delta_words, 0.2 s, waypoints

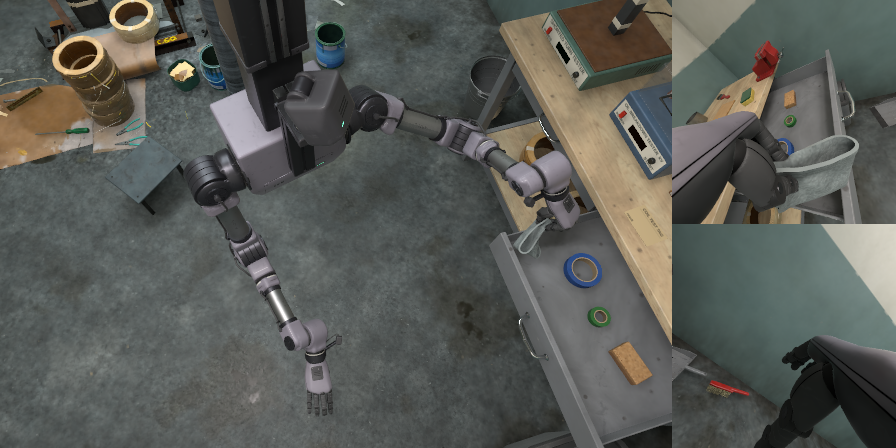R -39 1551 46, -2 91 -41, 20 -39 -90, 96, tips 15 -12 123, 26 105 124, 5 106 125, -16 106 122, -40 102 103. L 585 1181 471, -5 100 4, -76 -7 65, 2, tips 15 -27 123, 20 -43 123, 5 -44 124, -11 -47 122, -28 -48 110. Base. Camera 2186, 0 93 38, 100 0 0

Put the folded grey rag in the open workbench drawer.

R left 2 down 1 tipaway 0 L left 1 down 2 tipaway 0 close 2t506461481i498520488m500510494r500500500l500500500 B532530472
